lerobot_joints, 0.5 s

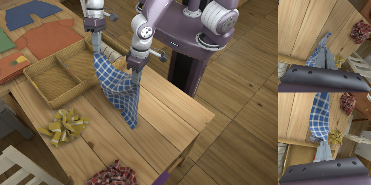R joints -2 4 24 116 42 22 24, 436 -120 314, 32 26 -91, 79 45 41, 2. L joints -18 2 41 101 -8 27 -45, 406 89 263, 17 1 -99, 93 33 16, 8. Torso joints 810. Base. Camera 743 462 831, -42 -44 -79, -72 69 -1
{"right_j1.pos": -2.0, "right_j2.pos": 4.1, "right_j3.pos": 23.7, "right_j4.pos": 116.0, "right_j5.pos": 42.1, "right_j6.pos": 21.9, "right_j7.pos": 23.9, "right_grip.pos": 2, "left_j1.pos": -18.4, "left_j2.pos": 1.9, "left_j3.pos": 41.3, "left_j4.pos": 101.4, "left_j5.pos": -8.2, "left_j6.pos": 26.8, "left_j7.pos": -45.0, "left_grip.pos": 9, "t1.pos": 809.7, "forward.pos": 0.0, "left.pos": 0.0, "turn_left.pos": 0.0}

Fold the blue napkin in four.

{"right_j1.pos": -2.9, "right_j2.pos": 0.3, "right_j3.pos": 26.8, "right_j4.pos": 119.6, "right_j5.pos": 56.7, "right_j6.pos": 23.0, "right_j7.pos": 29.8, "right_grip.pos": 0, "left_j1.pos": -9.0, "left_j2.pos": -5.9, "left_j3.pos": 39.6, "left_j4.pos": 108.9, "left_j5.pos": -6.5, "left_j6.pos": 25.2, "left_j7.pos": -67.2, "left_grip.pos": 6, "t1.pos": 809.7, "forward.pos": 0.2, "left.pos": 0.0, "turn_left.pos": 0.0}
